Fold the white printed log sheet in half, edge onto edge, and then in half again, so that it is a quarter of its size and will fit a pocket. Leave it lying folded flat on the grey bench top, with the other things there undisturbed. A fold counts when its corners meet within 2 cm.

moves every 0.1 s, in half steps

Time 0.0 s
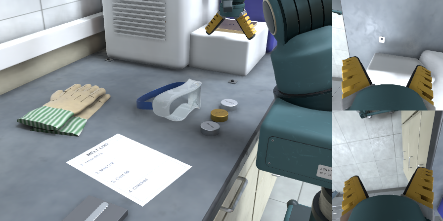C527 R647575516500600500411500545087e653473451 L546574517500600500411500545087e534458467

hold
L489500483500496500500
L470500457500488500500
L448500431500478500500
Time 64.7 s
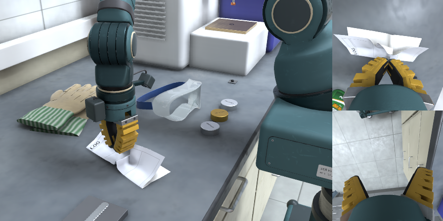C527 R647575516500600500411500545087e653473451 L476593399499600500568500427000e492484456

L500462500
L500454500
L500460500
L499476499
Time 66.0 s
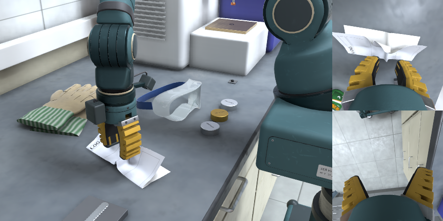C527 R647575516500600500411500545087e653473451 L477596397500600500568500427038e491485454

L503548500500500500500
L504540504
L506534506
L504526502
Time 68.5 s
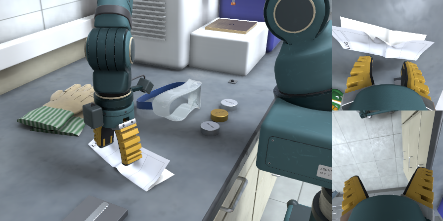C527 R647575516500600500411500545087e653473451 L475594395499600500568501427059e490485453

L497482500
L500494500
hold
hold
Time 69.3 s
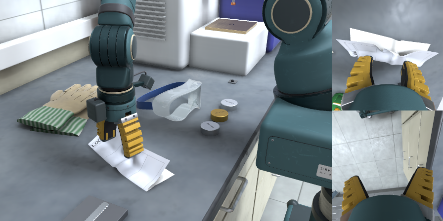C527 R647575516500600500411500545087e653473451 L477597403499600500568500427059e492485457

L521528519
L518528516
L515530513
L510530507
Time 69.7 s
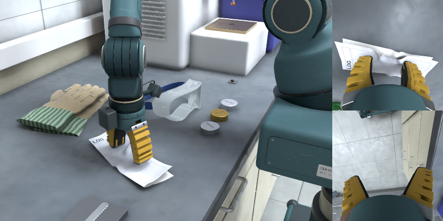C527 R647575516500600500411500545087e653473451 L480603406499600500568500427059e491488459

L504526504
L501520501500500500506
L501512501
hold
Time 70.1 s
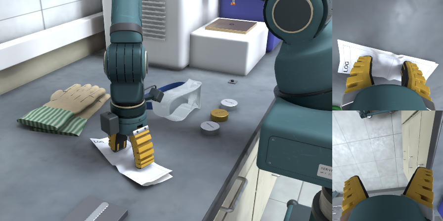C527 R647575516500600500411500545087e653472451 L481605406499600500568500427060e489491459

L500514503
L501512501500500500506
hold
L500512500
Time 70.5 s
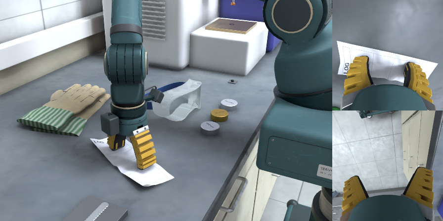C527 R647575516500600500411500545087e653473451 L481606406499600500568500427069e489491459

L500514500
hold
hold
L500512500
L499498499
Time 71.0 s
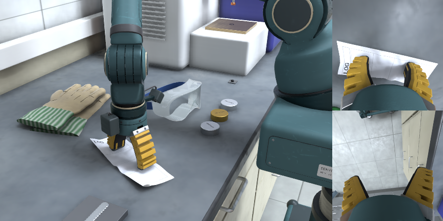C527 R647575516500600500411500545087e653473451 L481606406499600500568500427069e489491459

L496482498500500500490
L489464491500500500490
L485452484500500500490
L479452478500500500487
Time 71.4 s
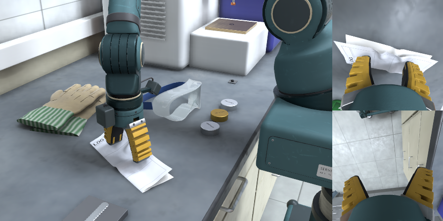C527 R647575516500600500411500545087e653473451 L479599405499600500568500427063e492486458

L474454475500500500489
L474462478
L482474484
L489486491
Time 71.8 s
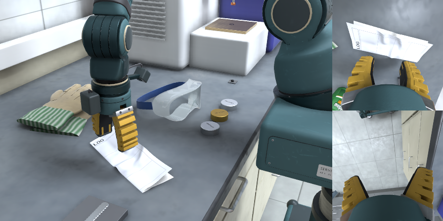C527 R647575516500600500411500545087e653473451 L474591400499600500568500427054e494482456

hold
hold
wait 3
R500498500
R500494500 L500502500
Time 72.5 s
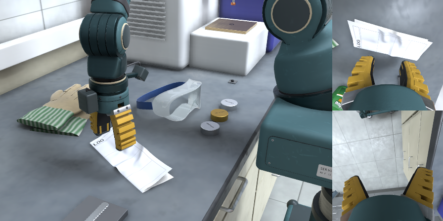C527 R647574516500600500411500545087e653472451 L473590400499600500568500427054e494482456

R500488500e500488500 Le490500501
R500480500e500478503 Le484498501
R500474500e500472503 Le482496501
R500472500e500470500 Le480496500
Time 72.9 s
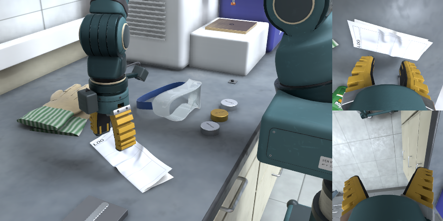C527 R647570516500600500411500545087e653468451 L473590400499600500568500427054e492481456

R500466500e500466500 Le479494498
R500462500e500462500 Le479494498
R500458500e500460500 Le479494498
R500458500e500460500 Le479494498
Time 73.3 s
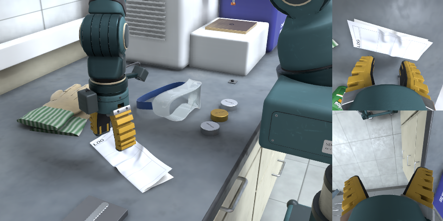C527 R647561516500600500411500545087e653460451 L473591400500600500568500427054e487480456

R500458500e500458500 Le480494497
R500460500e499460501 Le480494497
R500462500e499460501 Le482496498
R500466500e500464503 Le484496498
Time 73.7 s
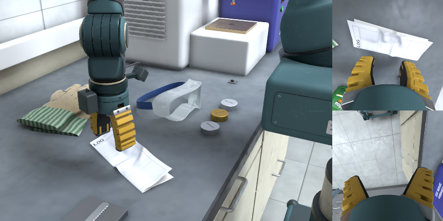C527 R647553516500600500411500545087e653452451 L473591400500600500568500427054e483479455

R500470500e501468501 Le487496498
R500476500e500476500 Le490496498
R500480500e500482500 L500498500e494496500
R500486500e500486500 Le497496500
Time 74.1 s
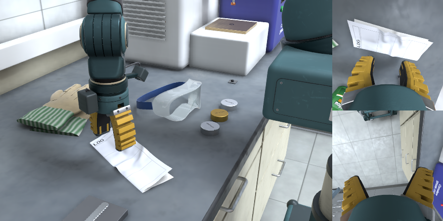C527 R647548516500600500411500545087e653446451 L473590400499600500568500427054e481478455

hold
hold
hold
hold
hold
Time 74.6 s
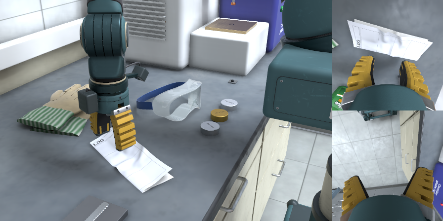C527 R647547516500600500411500545087e653445451 L473590400499600500568500427054e481478455

L511496509501524499494
L524494519499548499487
L532496525491564505500e520514561
L535498528484574512481e528534587
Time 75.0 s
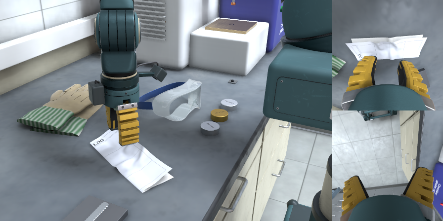C527 R647547516500600500411500545087e653445451 L478590404497600497537498407038e483478461

L532500528480580517500e533542593
L529504525474584516491
L526508519467584515500
L522510517463584513500
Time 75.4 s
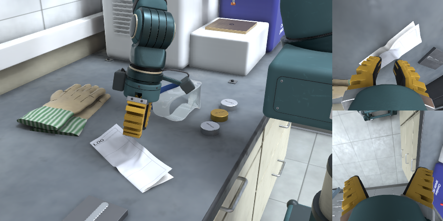C527 R647547516500600500411500545087e653445451 L484590409479596484479479405029e492490482

L518512516459584509500
L514514512456582506500
L508512506460566505500e607630575
L504512502467552504500e608630552
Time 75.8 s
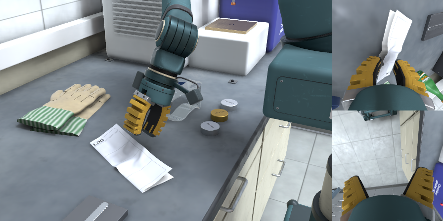C527 R647547516500600500411500545087e653445451 L487593411463588472436454439029e512517502

L499522499482528501500e586612526
L497540497492510500500e551582504
L494540494
L493526496
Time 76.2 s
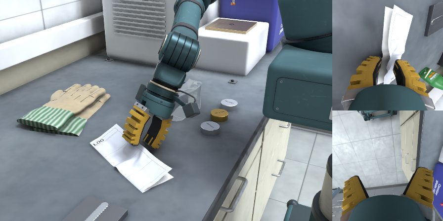C527 R647547516500600500411500545087e653445451 L486600410461587469431450448029e524535505

L494514497
L499506499
hold
hold
L492500491
